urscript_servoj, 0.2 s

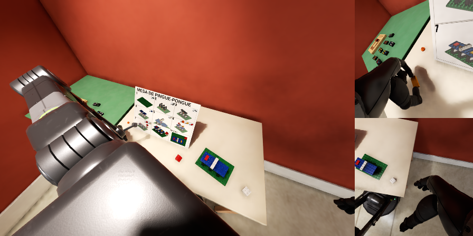R joints 67 79 -65 111 -80 84 -144, 331 -329 313, -57 29 -77, 82 8 -57, 96, tips 15 -12 123, 21 106 124, 4 106 125, -13 107 122, -28 104 102. L joints 7 89 -84 108 2 -56 161, 119 575 20, 1 3 -100, -24 -97 -3, 16, tips 17 -25 107, 17 -67 108, 6 -45 62, -10 -43 56, -22 -42 51. Torso joints 399. Base. Head 40 52. Camera 47 49 724, 47 39 -79, 64 -77 0
servoj([1.1714, 1.3875, -1.1266, 1.9290, -1.3921, 1.4691, -2.5056]) # right
rq_move(0) # right
set_thumb([0.015, -0.012, 0.123]) # right
set_index([0.021, 0.106, 0.124]) # right
set_middle([0.004, 0.106, 0.125]) # right
set_ring([-0.013, 0.107, 0.122]) # right
set_little([-0.028, 0.104, 0.102]) # right
servoj([0.1153, 1.5618, -1.4654, 1.8909, 0.0312, -0.9824, 2.8024]) # left
rq_move(213) # left
set_thumb([0.017, -0.025, 0.107]) # left
set_index([0.017, -0.067, 0.108]) # left
set_middle([0.006, -0.045, 0.062]) # left
set_ring([-0.010, -0.043, 0.056]) # left
set_little([-0.022, -0.042, 0.051]) # left
set_torso([0.399])
set_base([0.000, 0.000, 0.0000])
set_head([0.6969, 0.9082])

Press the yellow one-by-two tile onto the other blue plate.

servoj([0.1149, 1.5705, -1.4649, 1.9001, 0.0323, -0.9824, 2.8027]) # left
rq_move(253) # left
set_thumb([0.017, -0.032, 0.104]) # left
set_index([0.018, -0.059, 0.104]) # left
set_little([-0.022, -0.042, 0.050]) # left
set_base([0.000, 0.000, 0.0003])
